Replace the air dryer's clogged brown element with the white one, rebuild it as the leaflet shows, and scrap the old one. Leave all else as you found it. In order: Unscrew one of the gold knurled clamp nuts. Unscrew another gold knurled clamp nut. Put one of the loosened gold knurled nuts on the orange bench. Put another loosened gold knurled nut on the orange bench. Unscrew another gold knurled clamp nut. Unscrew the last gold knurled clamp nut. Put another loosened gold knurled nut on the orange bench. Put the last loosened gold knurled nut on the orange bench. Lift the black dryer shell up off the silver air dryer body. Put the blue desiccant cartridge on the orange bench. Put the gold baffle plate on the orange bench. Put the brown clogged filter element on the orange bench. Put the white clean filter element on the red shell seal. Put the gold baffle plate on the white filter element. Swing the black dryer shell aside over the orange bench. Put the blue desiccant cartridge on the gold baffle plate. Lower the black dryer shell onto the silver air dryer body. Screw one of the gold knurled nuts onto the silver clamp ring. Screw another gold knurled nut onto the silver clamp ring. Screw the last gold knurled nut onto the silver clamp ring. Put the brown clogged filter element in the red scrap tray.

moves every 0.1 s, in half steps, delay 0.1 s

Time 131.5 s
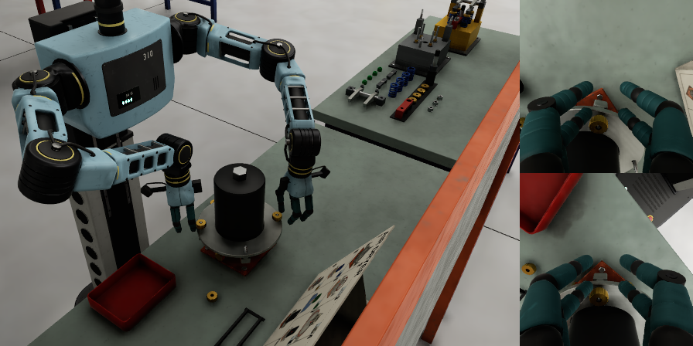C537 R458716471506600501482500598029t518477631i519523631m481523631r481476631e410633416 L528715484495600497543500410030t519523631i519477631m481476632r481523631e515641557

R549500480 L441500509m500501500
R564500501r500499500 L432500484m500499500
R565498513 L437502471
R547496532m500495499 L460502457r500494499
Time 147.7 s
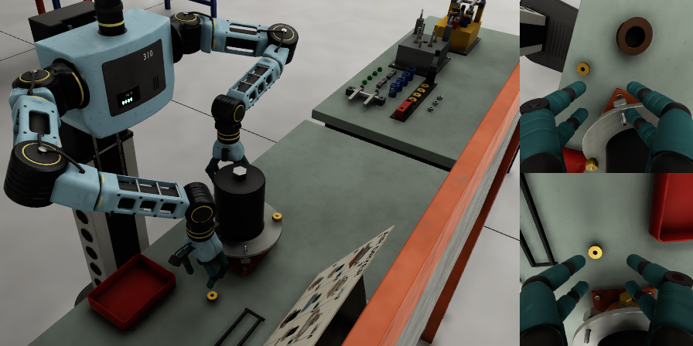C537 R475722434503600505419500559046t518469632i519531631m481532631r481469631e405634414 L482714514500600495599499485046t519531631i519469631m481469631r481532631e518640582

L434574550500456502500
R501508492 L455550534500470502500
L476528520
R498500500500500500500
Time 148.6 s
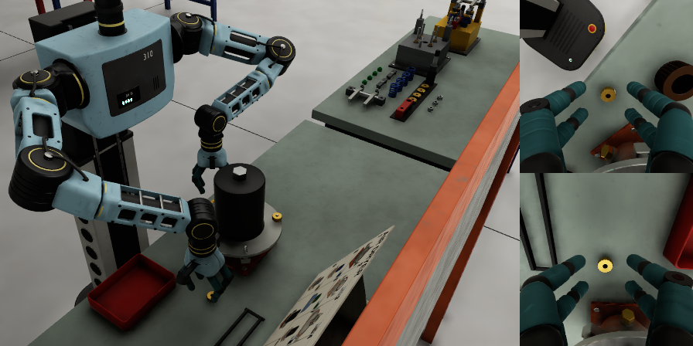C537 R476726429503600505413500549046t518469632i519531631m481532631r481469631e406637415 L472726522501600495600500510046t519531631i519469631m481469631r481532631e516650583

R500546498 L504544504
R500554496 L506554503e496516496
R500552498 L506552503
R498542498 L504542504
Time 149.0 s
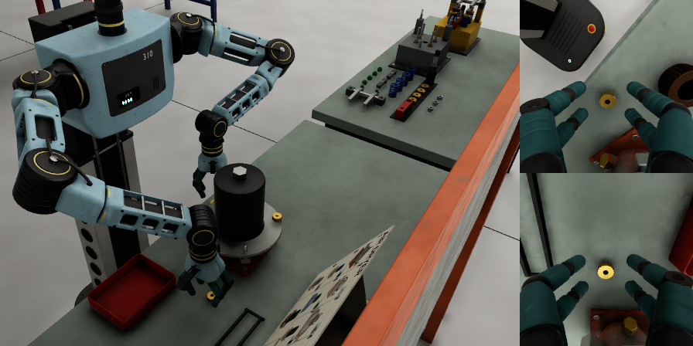C537 R476731428503600505413500549046t518469632i519531631m481532631r481469631e408639416 L472731522500600495600500510046t519531631i519469631m481469631r481532631e515652583

R498536500 L502534504
R498522500 L500522504
hold
hold
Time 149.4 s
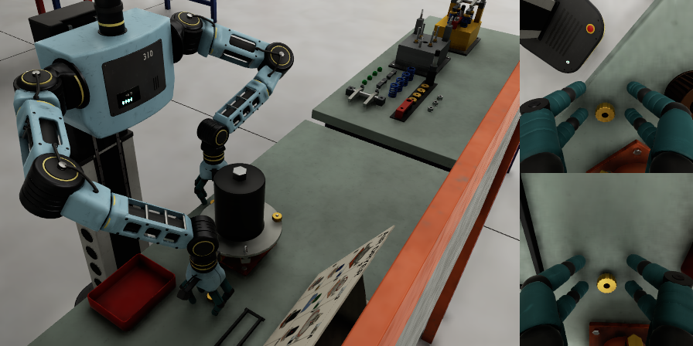C537 R476738428503600505413500549046t518469632i519531631m481532631r481469631e409643417 L473737522500600495600500510046t519531631i519469631m481469631r481532631e515654582

hold
hold
Rm500484500r500517500
Rm500479497r500521497
Rm500479497r500521497
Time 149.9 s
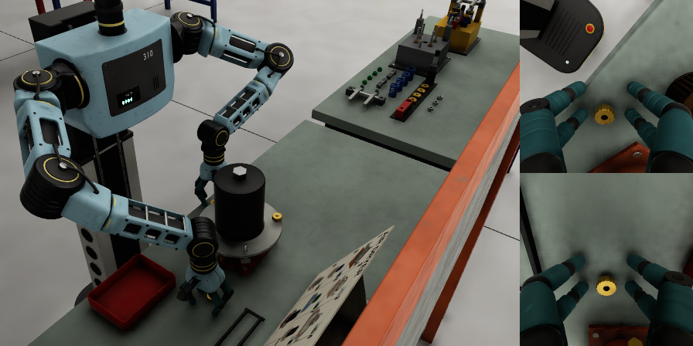C537 R476738428503600505413500549046t518469632i519531631m481530632r481471631e409643417 L473738522501600495600500510046t519531631i519469631m481469631r481532631e515654582

Rm500479494r500521494
Rm500478492r500522492
Rm500477491r500523490
hold
hold
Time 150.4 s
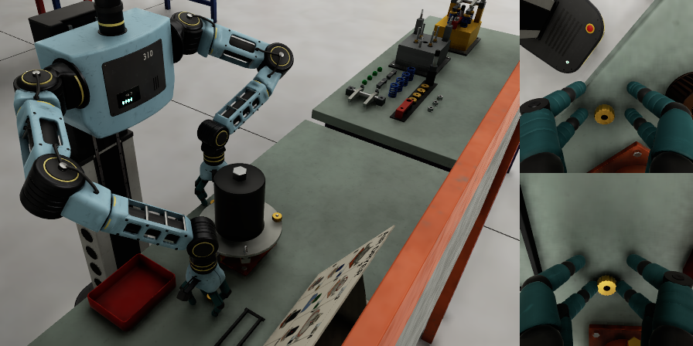C537 R476738428503600505413500549046t518469632i519531631m481518632r481483632e409643417 L473738522501600495600500510046t519531631i519469631m481469631r481532631e515654583

hold
Lm500516501r500484500
Lm500520498r500479498
Lm500520497r500479497
Lm500521494r500480495
Lm500522492r500478492
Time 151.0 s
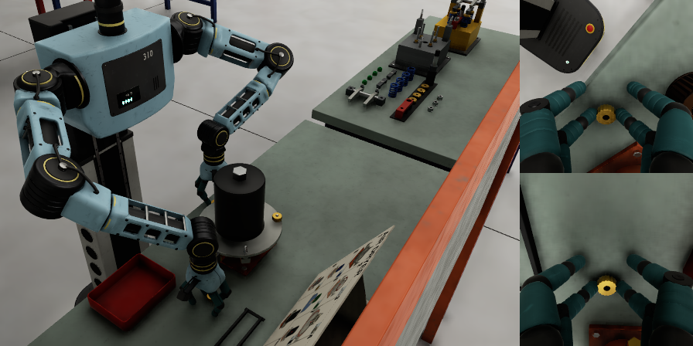C537 R476738428503600505413500549046t518469632i519531631m481518632r481483632e409643417 L473738522501600495600500510046t519531631i519469631m481482631r481518631e515654582

Lm500523491r500477491
Lm500522491r500477490
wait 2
R507472509500496500500 L504474496
R517446517500490500500 L509448487
R535418531498480500500e520460504 L520420474500498500500
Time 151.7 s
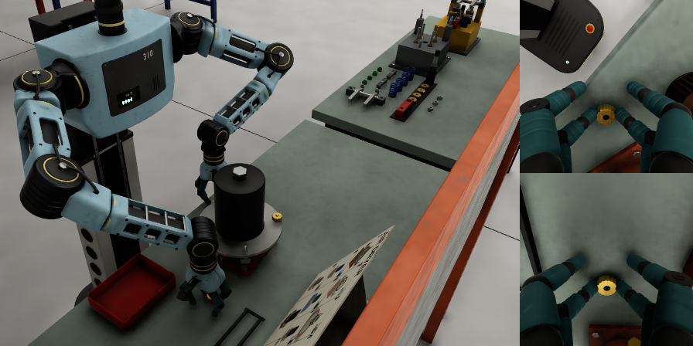C537 R476738428503600505413500549046t518469632i519531631m481518632r481483632e409643417 L473737522500600495600500510046t519531631i519469631m481482631r481518631e515654583

R546404542498472500500 L527404466500496500500
R552396552500466500500 L533396459500494500500
R557394555500464500500 L537394457500494500500
R561398559500462500500 L540398453500494500500e510446481
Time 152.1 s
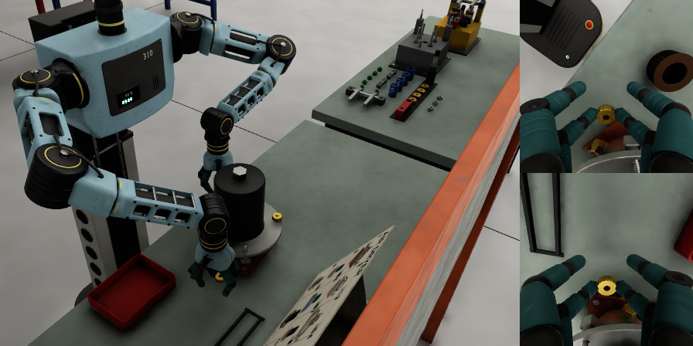C537 R482724434503600505407501537046t518469632i519531631m481518632r481483631e413636418 L477723517501600495599500512046t519531631i519469631m481482631r481518631e517648582

R565410561500460500500 L544406448500492500500
R561442557500462500500 L546438448500492500500
R552476550500468500500 L540472453
R535496533500478500500 L527494466500496500500
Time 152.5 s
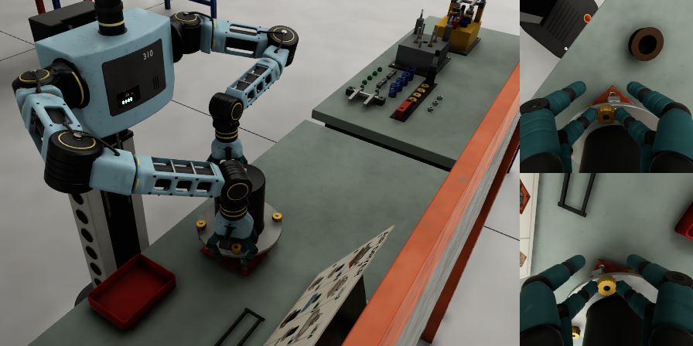C537 R492710443501600505401500517046t518469632i519531631m481518632r481483631e421631422 L484709510501600495599500515046t519531631i519469631m481482631r481518631e518640579

L514502481
hold
hold
hold
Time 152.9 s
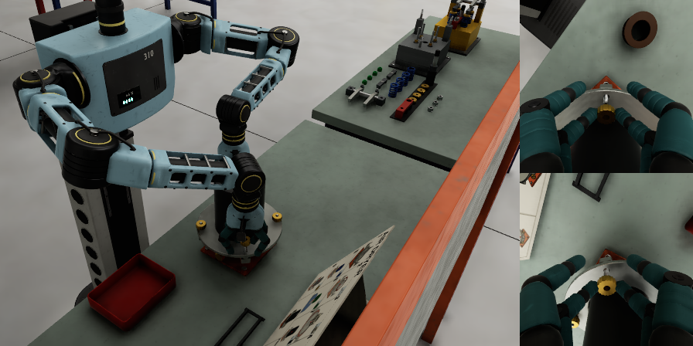C537 R497710447500600505400500507046t518469632i519531631m481518632r481483631e425632425 L488708505501600495599500517046t519531631i519469631m481482631r481518631e518640577

hold
R500504500 L498504502
R500508500 L498510502
R500512500 L498514502
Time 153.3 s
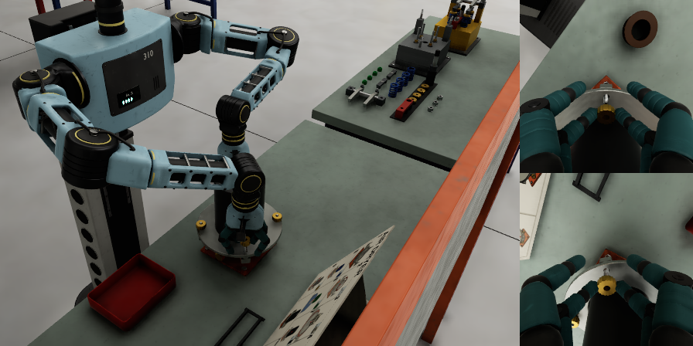C537 R497710447501600505400500507046t518469632i519531631m481518632r481483631e425632425 L488709505501600495599500517046t519531631i519469631m481482631r481518631e518640577

R500512502 L498514502
R498512502 L498514502
R498512502 L498514502
L498510502
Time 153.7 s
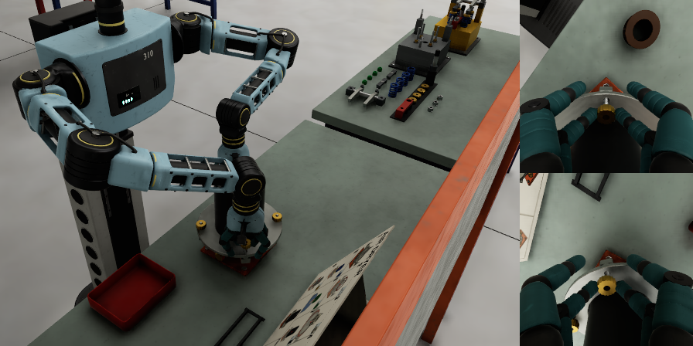C537 R497712447501600505400500507046t518469632i519531631m481518632r481483631e426633426 L488711505501600495599500517046t519531631i519469631m481482631r481518631e518641577

hold
R498502500
hold
hold
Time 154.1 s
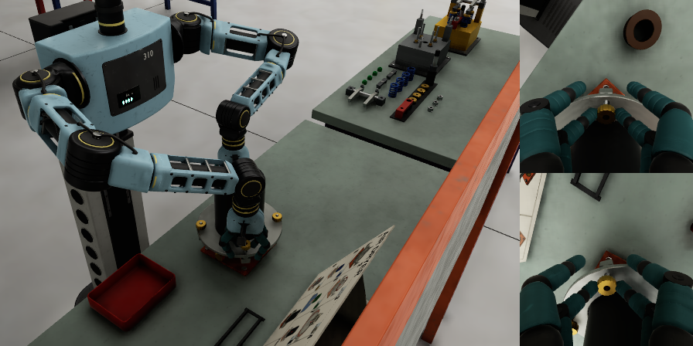C537 R497713447501600505400500507046t518469632i519531631m481518632r481483631e426634426 L488712505501600495599500517046t519531631i519469631m481482631r481518631e518642577

hold
R498502500 L498504502
R496508500 L498510502
R496514502 L498514502
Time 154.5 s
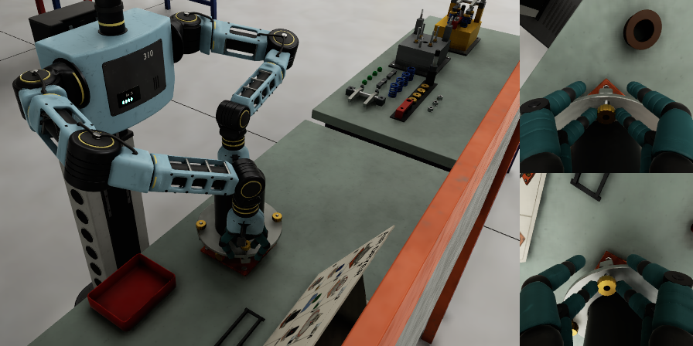C537 R497713447501600505400500507046t518469632i519531631m481518632r481483631e426634426 L488713506501600495599500517046t519531631i519469631m481482631r481518631e518642577

R498516502 L500516500
R498512502 L500512500
hold
hold
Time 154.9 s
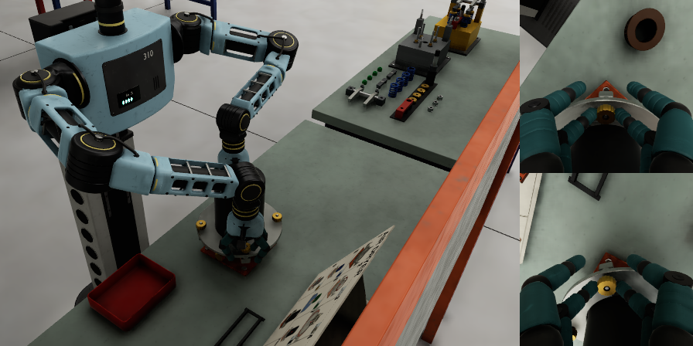C537 R497716447501600505400500507046t518469632i519531631m481518632r481483631e426635426 L488715506501600495599500517046t519531631i519469631m481482632r481517631e518643577

L500502502500498498500
hold
hold
hold
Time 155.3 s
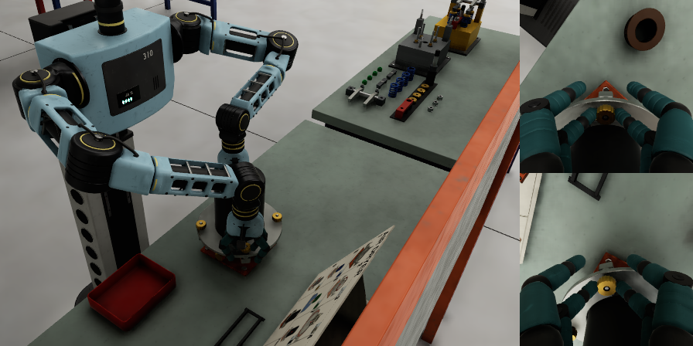C537 R497716447501600505400500507046t518469632i519531631m481518632r481483631e426635426 L488715506501600495598500518046t519531631i519469631m481482632r481517631e518643577

L500502500500500500500
L500500498
hold
L500500496
L500502496
L500504498
hold
hold
L502502498
L502502500
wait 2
L502504500
hold
